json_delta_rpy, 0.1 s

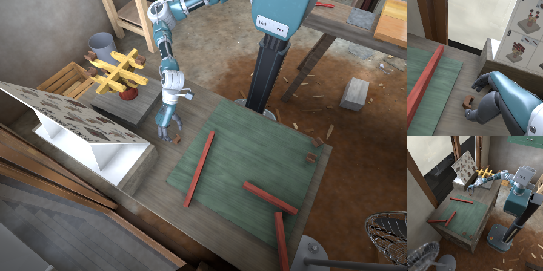R 643 -115 905, 3 33 -94, 100 -9 0, 52, tips 15 13 124, 24 80 126, 6 80 125, -10 40 66, -21 39 59. Base. Camera 928 241 1707, -38 -27 -88, -58 82 0

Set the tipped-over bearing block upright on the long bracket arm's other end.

{"arm": {"position": {"x": 0.0, "y": 0.2, "z": -5.8}, "rotation": {"roll": 0.8, "pitch": 0.0, "yaw": -0.1}}}
